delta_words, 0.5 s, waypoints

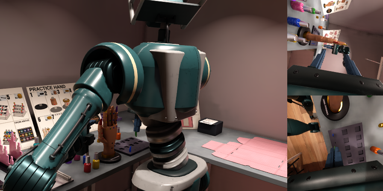R -3 412 1317, -9 99 -11, -81 -1 59, 2. L -172 344 1045, 26 0 97, 0 -100 0, 56. Base. Camera 527, 1 18 98, 100 -7 0

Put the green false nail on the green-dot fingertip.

R left 22 up 125 near 18 tipaway 1 cw 1 tipleft 1 close 2 L right 0
